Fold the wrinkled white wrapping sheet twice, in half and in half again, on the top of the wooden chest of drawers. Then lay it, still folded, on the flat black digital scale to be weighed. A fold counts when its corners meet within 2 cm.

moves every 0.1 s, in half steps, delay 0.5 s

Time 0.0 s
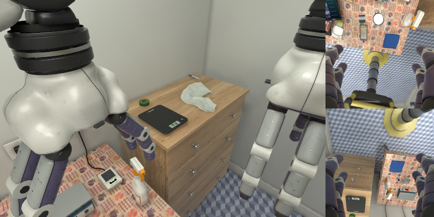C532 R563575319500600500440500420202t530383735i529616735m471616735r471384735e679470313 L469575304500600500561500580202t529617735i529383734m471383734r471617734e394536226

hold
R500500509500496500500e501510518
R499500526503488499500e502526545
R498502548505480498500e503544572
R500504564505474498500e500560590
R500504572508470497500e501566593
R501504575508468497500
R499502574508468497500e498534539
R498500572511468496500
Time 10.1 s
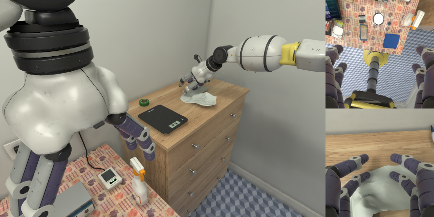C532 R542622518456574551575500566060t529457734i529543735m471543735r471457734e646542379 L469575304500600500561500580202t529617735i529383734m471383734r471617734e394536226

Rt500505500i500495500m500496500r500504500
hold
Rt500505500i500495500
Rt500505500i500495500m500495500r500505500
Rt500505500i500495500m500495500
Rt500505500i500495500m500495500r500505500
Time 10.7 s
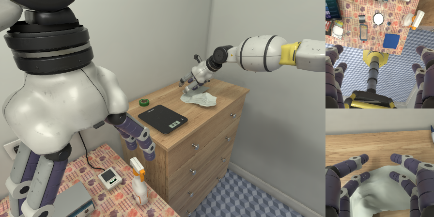C532 R542622518456574551575500566060t529457734i529543735m471542734r471457734e646542379 L469575304500600500561500580202t529617735i529383734m471383734r471617734e394536226

Rt500505500i500495500m500495500r500505500
Rt500505500i500495500m500495500r500505500
Rt500505500i500495500m500495500r500505500
Rt500505500i500495500m500495500r500505500
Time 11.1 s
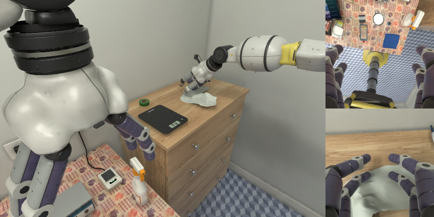C532 R543622518456574551575500566046t529464734i529536735m471539734r471460734e646542379 L469575304500600500561500580202t529617735i529383734m471383734r471617734e394536226

Rt500504500i500495500m500495500r500505500
Rt500504500i500495500m500495500r500505500
Rt500504500i500495500m500495500r500505500
Rt500504500i500495500m500495500r500505500
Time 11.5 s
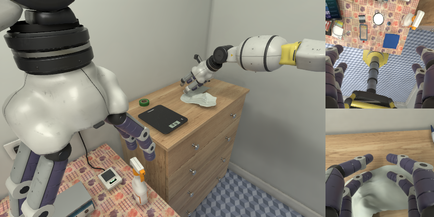C532 R543622518456574551575500566034t529471734i529530735m471533735r471464735e646542379 L469575304500600500561500580202t529617735i529383734m471383734r471617734e394536226

Rt500504500i500495500m500495500r500505500
Rt500504500i500495500m500495500r500500499
Rt500504500i500495500m500495500r500499500
Rt500504500i500495500m500495500
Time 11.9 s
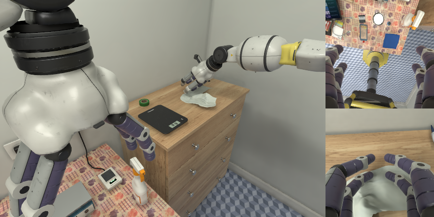C532 R542622518456574551575500566022t530476734i529524735m471528735r471468735e646542379 L469575304500600500561500580202t529617735i529383734m471383734r471617734e394536226

Rt500504500i500495500m500495500
Rt500504500i500495500m500495500
Rt500504500i500495500m500495500
Rt500504500i500495500m500495500
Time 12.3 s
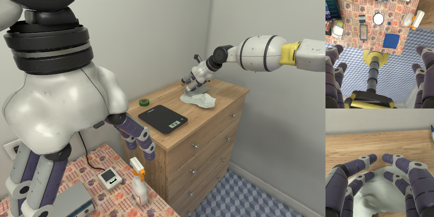C532 R543622518456574551575500566011t530481734i529518735m471523735r471470734e646542379 L469575304500600500561500580202t529617735i529383734m471383734r471617734e394536226

Rt500504500i500495500m500494500
Rt500505500i500494500m500494500
Rt500506500i500494499m500494500
Rt500507499m500494499
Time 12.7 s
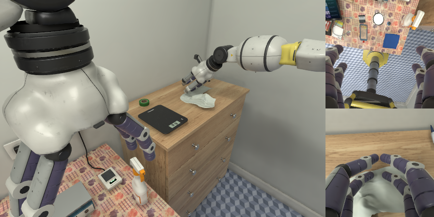C532 R543622518456574551575500566001t530486734i529513735m471518735r471470735e646542379 L469575304500600500561500580202t529617735i529383734m471383734r471617734e394536226

Rm500494500
Rt500505498m500498499r500501499
Rt500507497i500489496m500496498r500505499
Rt500510496i500485494m500492496r500510498
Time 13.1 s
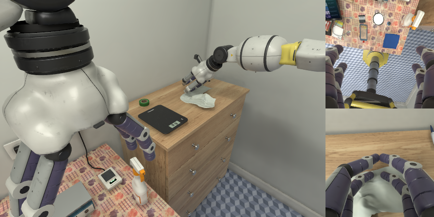C532 R543622518456574551575500566000t530489736i529511736m471513735r471469735e646542379 L469575304500600500561500580202t529617735i529383734m471383734r471617734e394536226

Rt500511495i500484493m500492496r500510497
hold
Ri500484493m500497499r500504499
hold
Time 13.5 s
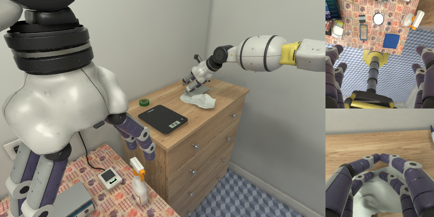C532 R543622518456574551575500566000t530490736i529511737m471508735r471470734e646542379 L469575304500600500561500580202t529617735i529383734m471383734r471617734e394536226

hold
hold
hold
hold
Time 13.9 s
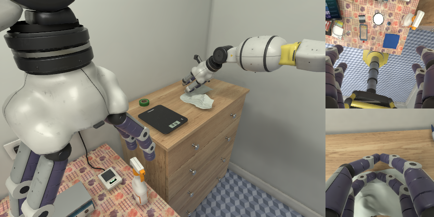C532 R543623518456574551575500566000t530491736i529511737m471501731r471478732e646542379 L469575304500600500561500580202t529617735i529383734m471383734r471617734e394536226

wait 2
R500486500t500513495i500480492m500495498r500506498
R501468498t500521490i500469485m500484492r500517493
R502448496t500529485i500458476m500473484r500529487
R502444495t500530484i500457476m500473484r500529487
R501462498
Rr500528487
